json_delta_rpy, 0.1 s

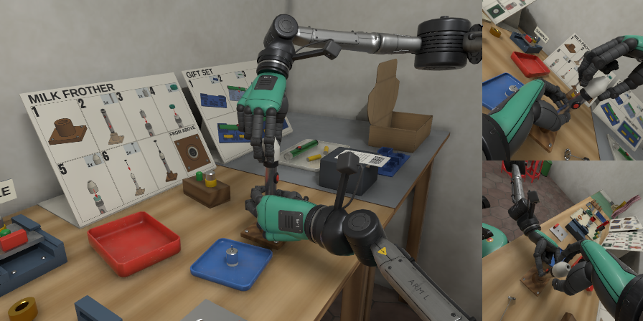R 532 30 172, 0 -1 -100, -24 97 0, 40, tips 15 19 125, 23 74 126, 7 74 126, -10 40 66, -21 39 60. L 527 36 89, 63 -76 -17, -77 -64 0, 16, tips 14 -32 124, 24 -62 125, 5 -62 125, -10 -42 56, -22 -41 51. Base. Camera 196 570 383, 56 -75 -34, -81 -59 -2

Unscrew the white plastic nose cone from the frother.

{"right": {"position": {"x": 0.5, "y": 0.2, "z": 0.0}, "rotation": {"roll": -0.1, "pitch": 0.3, "yaw": -9.8}}, "left": {"grip": 0.01}}
